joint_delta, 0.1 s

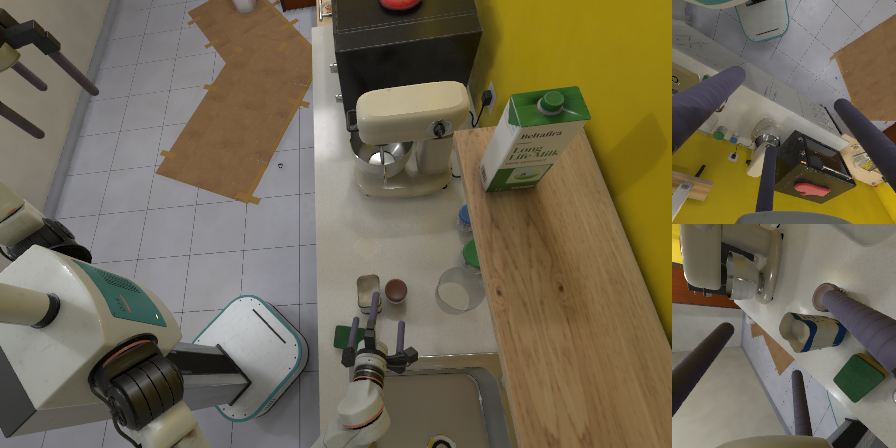R joints 139 126 54 121 84 68 -31, 505 -469 1130, 72 47 -51, 32 -88 -36, 116. L joints 170 27 61 79 49 -163 124, 369 136 1604, 0 0 -100, 0 100 0, 116. Torso joints 846. Camera 422 -564 2013, 20 35 -91, 67 -73 -13

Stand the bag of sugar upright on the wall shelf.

R480509485459552554385500 L499500500500499500500500
